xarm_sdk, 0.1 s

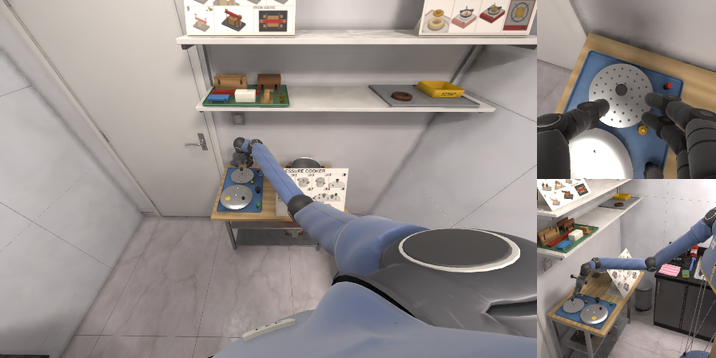R 1069 -297 159, 42 -10 -90, -21 -98 2, 46, tips 0 -35 176, 15 34 178, -15 33 178. Base. Head -26 44. Camera 132 -43 953, 64 -31 -70, -44 -90 0
arm.set_servo_cartesian([1069.0, -297.3, 158.6, 178.9, -25.4, -11.5])
arm.set_gripper_position(257)
arm.move_thumb(0.0, -35.2, 176.2)
arm.move_index(15.2, 33.9, 177.5)
arm.move_middle(-15.2, 32.8, 178.3)
base.move(0.0, 0.0, 0.0)
head.move(-25.9, 44.1)

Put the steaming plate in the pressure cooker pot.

arm.set_servo_cartesian([1071.9, -286.8, 170.4, 179.2, -23.5, -11.5])
arm.set_gripper_position(262)
arm.move_thumb(0.0, -35.5, 176.3)
arm.move_index(15.2, 34.2, 177.6)
arm.move_middle(-15.2, 33.1, 178.3)
head.move(-25.8, 44.0)
